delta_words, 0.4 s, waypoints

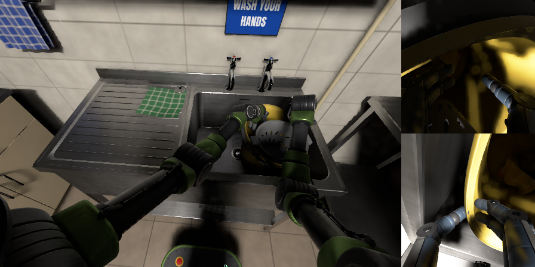R 463 635 616, 4 91 40, -90 21 -39, 8, tips 0 -8 145, 12 18 146, -12 17 146. L 311 684 610, 39 90 21, 70 -43 58, 43, tips 0 31 146, 12 -29 146, -12 -29 147. Camera 1513, 0 78 63, 100 0 0

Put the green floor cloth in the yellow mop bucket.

R right 0 tipaway 0 close 8t500513494i500489497m500490497 L right 2 up 10 away 2 open 2t500501500i500499500m500499500
